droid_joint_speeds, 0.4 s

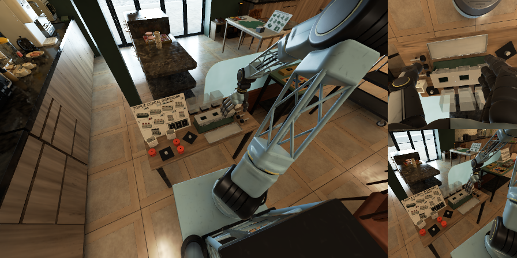R joints 60 29 37 116 -25 43 -94, 551 -288 268, 0 0 -100, 7 100 0, 142, tips 0 -84 176, 30 81 179, 0 81 179, -30 81 179. Torso joints 555. Base. Camera 10 182 937, 57 -18 -80, -30 -96 0

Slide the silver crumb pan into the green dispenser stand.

[-0.20, -0.04, -0.19, 0.09, 0.12, -0.13, 0.68, 0.24, 0.000, 0.020, -0.001, 0.000, -0.033, -0.001, 0.000, -0.033, -0.001, 0.000, -0.033, -0.001, 0.000, 0.000, 0.000, 0.000]
